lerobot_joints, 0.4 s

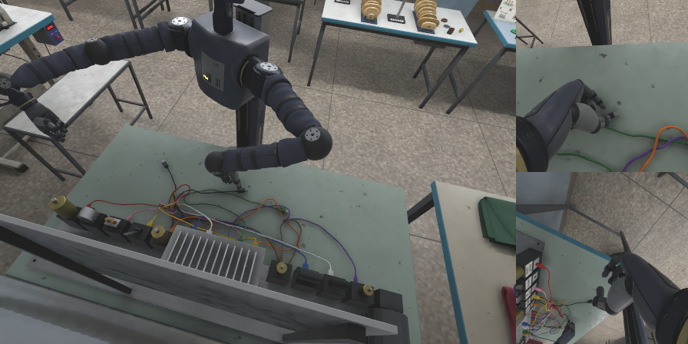R joints 86 29 -81 28 -65 99 -103, 656 -242 154, -24 91 -34, 9 -33 -94, 10, tips 18 29 107, 18 65 108, 6 43 74, -10 41 66, -22 40 59. L joints 102 67 -124 122 -78 79 112, 314 322 27, -4 48 -87, 56 74 38, 6, tips 15 -32 124, 16 -61 126, 7 -43 74, -10 -40 66, -21 -39 60. Torso joints 653. Base. Camera 684 677 862, -46 -34 -82, -65 76 5
{"right_j1.pos": 86.4, "right_j2.pos": 28.7, "right_j3.pos": -81.1, "right_j4.pos": 28.5, "right_j5.pos": -65.5, "right_j6.pos": 98.6, "right_j7.pos": -102.5, "right_grip.pos": 11, "right_thumb_x.pos": 17.7, "right_thumb_y.pos": 28.6, "right_thumb_z.pos": 106.6, "right_index_x.pos": 17.9, "right_index_y.pos": 65.0, "right_index_z.pos": 107.9, "right_middle_x.pos": 6.0, "right_middle_y.pos": 43.2, "right_middle_z.pos": 74.2, "right_ring_x.pos": -10.1, "right_ring_y.pos": 40.5, "right_ring_z.pos": 65.8, "right_little_x.pos": -21.7, "right_little_y.pos": 39.6, "right_little_z.pos": 59.4, "left_j1.pos": 101.8, "left_j2.pos": 66.7, "left_j3.pos": -124.1, "left_j4.pos": 121.7, "left_j5.pos": -78.3, "left_j6.pos": 78.7, "left_j7.pos": 111.7, "left_grip.pos": 6, "left_thumb_x.pos": 14.8, "left_thumb_y.pos": -31.7, "left_thumb_z.pos": 124.2, "left_index_x.pos": 15.5, "left_index_y.pos": -61.4, "left_index_z.pos": 125.7, "left_middle_x.pos": 6.5, "left_middle_y.pos": -43.4, "left_middle_z.pos": 73.9, "left_ring_x.pos": -9.7, "left_ring_y.pos": -40.5, "left_ring_z.pos": 65.8, "left_little_x.pos": -21.1, "left_little_y.pos": -39.4, "left_little_z.pos": 59.5, "t1.pos": 653.3, "forward.pos": 0.0, "left.pos": 0.0, "turn_left.pos": 0.0}

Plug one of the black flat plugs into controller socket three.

{"right_j1.pos": 86.4, "right_j2.pos": 28.7, "right_j3.pos": -81.1, "right_j4.pos": 28.5, "right_j5.pos": -65.5, "right_j6.pos": 98.6, "right_j7.pos": -102.5, "right_grip.pos": 11, "right_thumb_x.pos": 17.4, "right_thumb_y.pos": 28.3, "right_thumb_z.pos": 106.1, "right_index_x.pos": 17.9, "right_index_y.pos": 65.6, "right_index_z.pos": 107.9, "right_middle_x.pos": 5.9, "right_middle_y.pos": 43.5, "right_middle_z.pos": 73.9, "right_ring_x.pos": -10.0, "right_ring_y.pos": 40.5, "right_ring_z.pos": 65.9, "right_little_x.pos": -21.6, "right_little_y.pos": 39.6, "right_little_z.pos": 59.5, "left_j1.pos": 101.8, "left_j2.pos": 66.5, "left_j3.pos": -124.2, "left_j4.pos": 122.6, "left_j5.pos": -79.1, "left_j6.pos": 78.4, "left_j7.pos": 113.0, "left_grip.pos": 6, "left_thumb_x.pos": 14.7, "left_thumb_y.pos": -31.7, "left_thumb_z.pos": 124.2, "left_index_x.pos": 15.3, "left_index_y.pos": -61.8, "left_index_z.pos": 125.7, "left_middle_x.pos": 6.5, "left_middle_y.pos": -43.4, "left_middle_z.pos": 73.7, "left_ring_x.pos": -9.7, "left_ring_y.pos": -40.5, "left_ring_z.pos": 65.9, "left_little_x.pos": -21.0, "left_little_y.pos": -39.4, "left_little_z.pos": 59.6, "t1.pos": 653.3, "forward.pos": 0.0, "left.pos": 0.0, "turn_left.pos": 0.0}
